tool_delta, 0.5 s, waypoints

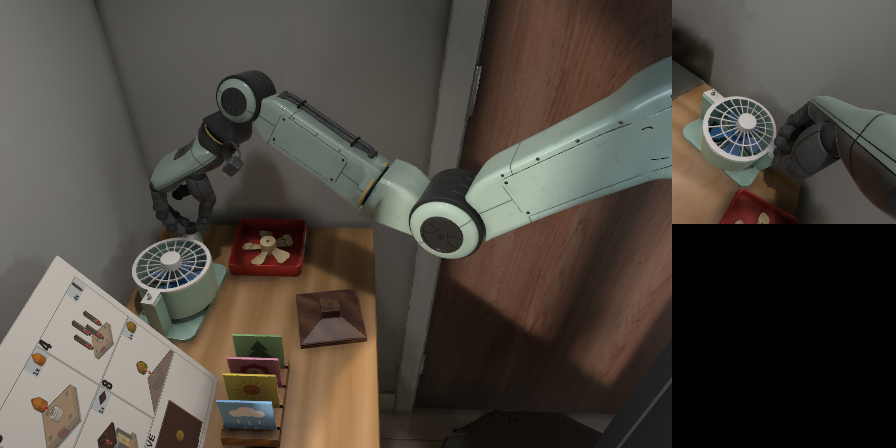R -256 563 657, 0 100 0, -100 0 2, 13, tips 19 39 149, 31 72 150, 8 71 150, -14 52 68. Base. Camera 1426, 0 65 76, 100 0 0

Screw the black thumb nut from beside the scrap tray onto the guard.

R500500500500499513487t502507498i499497499m500496498r500500500 B500500500
